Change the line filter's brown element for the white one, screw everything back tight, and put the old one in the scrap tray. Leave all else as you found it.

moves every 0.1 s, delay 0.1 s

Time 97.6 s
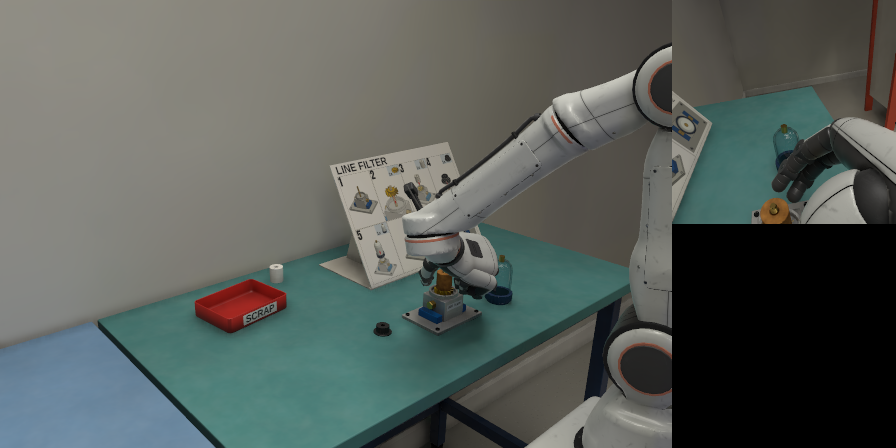C520 R559636544479574564595500531058t521527677i534606678m509606678r486557594l470555584e609528443

hold
hold
R501499500500499500500t500506500i500494500m500495500
R501499500500498500500t500511500i500488500m500489500
R502499500t500512500i500487500m500488500
Rt500511500i500487500m500488500
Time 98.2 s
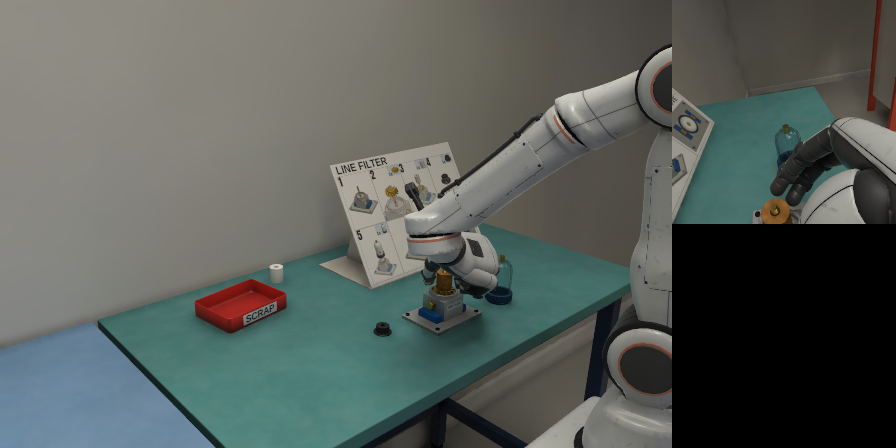C520 R559636544478574564595500533042t522534677i534597678m509599678r486557594l470555584e609528442

Rt500510500i500494500m500489500
Rt500508500i500494500m500495500
Rt500499500i500498500m500499500
R500498500t500504498i499495498m500498498r500500499l500500499
R500489501t501510496i499493497m500495497r500500496l501501497
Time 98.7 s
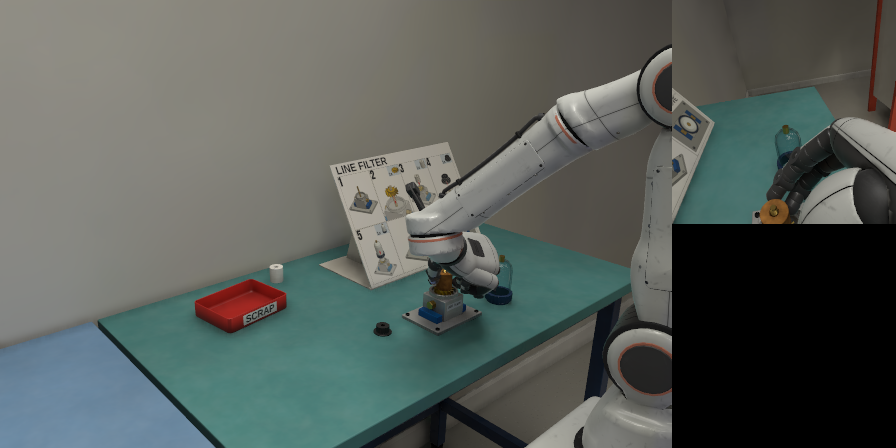C520 R559636544478574564595500533027t522541677i534589679m509589678r486557594l470555584e610528442

R501479500t501516495i499492497m500494497l501501496
R501470500r500500496l501501496
R498467500500499500500r500500496l501501496
R486470500500497500500r500500496
R471476500499495499500r500501496l500501497
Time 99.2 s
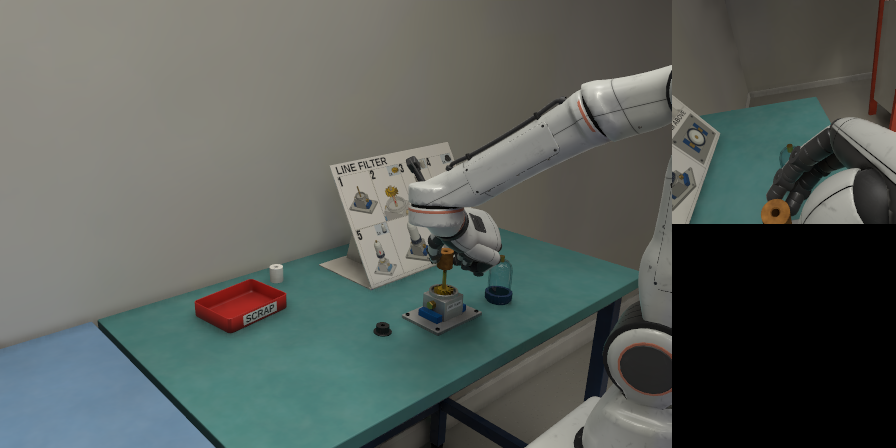C520 R558622544477574563594500534024t521543676i534588678m509588677r486557587l470557579e616528438

R454489500498493499500t502514497r500501496l500500497
R441499500498491499500
R435505500498489499500r499501496l500501497
R434505499498488499500
R435505499498488500500
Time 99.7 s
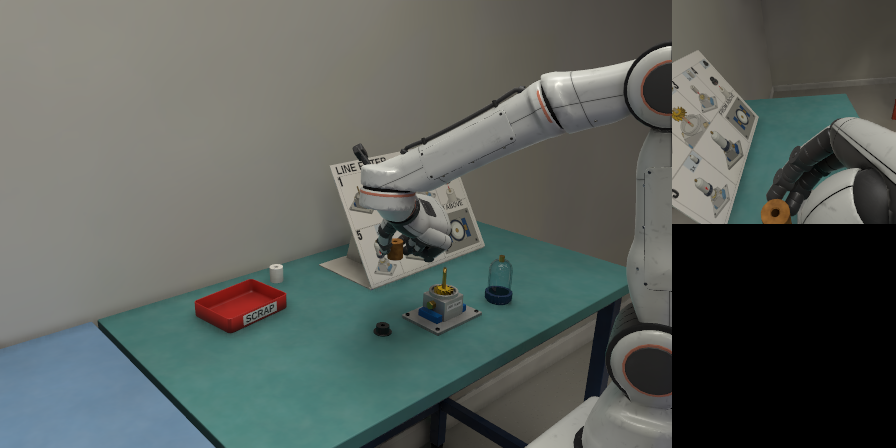C520 R530619543470577557588499547024t521542676i534588678m509588677r486558582l469558574e606528444

R435505499498489500500i498492498r500502498l500501498
R435505499497489499500
R436505499497488499500
R435505500498488500500
R436505500499488500500
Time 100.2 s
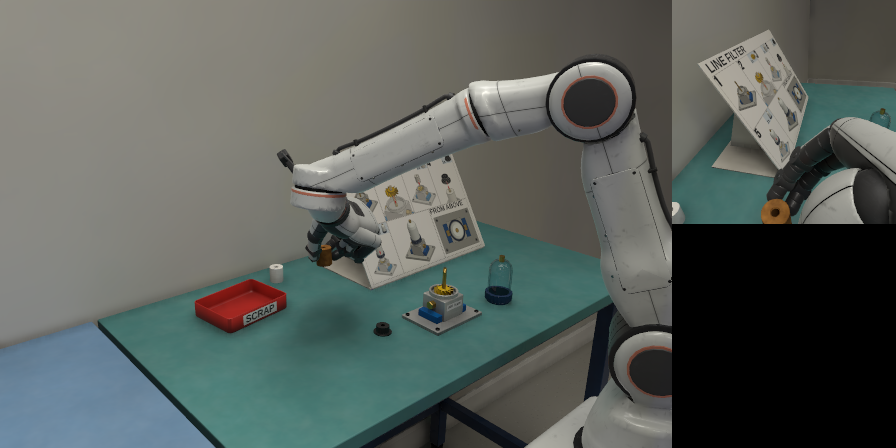C520 R494622542463581546578499563024t521543676i534588678m509588677r486560579l469559572e585533451

R436505500498488500500
R437508501498488499500
R441516506498487499500
R448525511499488500500
R462527514499490500500
